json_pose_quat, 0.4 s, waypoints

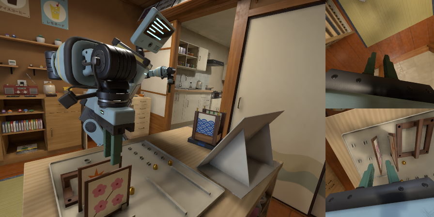R 169 -767 173, 0 0 -100, -65 76 0, 30. L 380 433 240, 0 0 -100, -1 100 0, 20. Base. Camera 265 -1092 360, 4 98 -19, 100 -2 9
{"right": {"position": [0.169, -0.767, 0.173], "rotation": [0.002, 0.345, -0.939, -0.002], "gripper": 0.030}, "left": {"position": [0.380, 0.433, 0.240], "rotation": [0.001, -0.004, 1.000, 0.001], "gripper": 0.020}, "base": [0.000, 0.000, 0.000]}

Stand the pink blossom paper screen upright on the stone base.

{"right": {"position": [0.166, -0.770, 0.123], "rotation": [0.003, 0.341, -0.940, 0.002]}, "left": {"position": [0.380, 0.434, 0.239], "rotation": [0.000, -0.004, 1.000, 0.001]}}
